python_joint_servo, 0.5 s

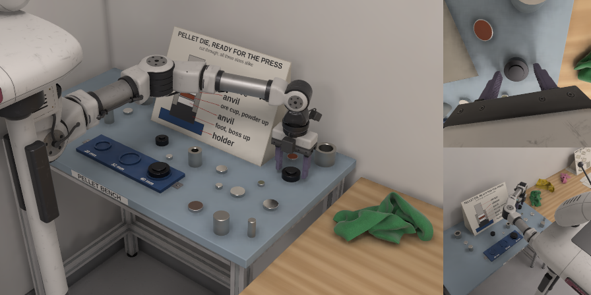R joints -2 93 96 69 86 86 106, 774 -339 28, 1 1 -100, 11 -99 -1, 67. Torso joints 631. Base. Camera -449 -1058 992, 66 52 -54, 62 -79 0
arm.servo_j([-0.032, 1.619, 1.669, 1.212, 1.504, 1.503, 1.855])
arm.gripper.move(0.067)
torso.move(0.631)
base.move(0.000, 0.000, 0.000)

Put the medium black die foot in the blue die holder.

arm.servo_j([-0.032, 1.610, 1.675, 1.214, 1.510, 1.494, 1.854])
arm.gripper.move(0.043)
